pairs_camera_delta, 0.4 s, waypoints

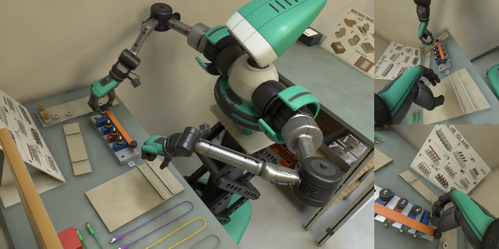R -322 -61 1208, -18 70 69, -84 26 -48, 16, tips 15 32 124, 23 60 125, 6 65 125, -10 43 56, -22 41 51. L -96 118 1011, -18 71 68, 71 57 -41, 34, tips 15 -23 124, 23 -71 125, 6 -71 125, -10 -40 66, -21 -39 60. Base. Camera 1801, 16 -71 -68

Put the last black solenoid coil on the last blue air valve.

R: position x=-5 y=+20 z=+19 rotation rx=-0.2 ry=+0.3 rz=+0.1 grip=-15 thumb thumb_x=+0 thumb_y=+10 thumb_z=-3 index index_x=+0 index_y=-2 index_z=-1 middle middle_x=+0 middle_y=-6 middle_z=-2 ring ring_x=+0 ring_y=+0 ring_z=+0 little little_x=+1 little_y=-1 little_z=+1 | L: position x=+0 y=+0 z=+0 thumb thumb_x=+0 thumb_y=+0 thumb_z=+0 index index_x=+0 index_y=+0 index_z=+0 ring ring_x=+0 ring_y=+0 ring_z=+0 little little_x=-1 little_y=+0 little_z=-1
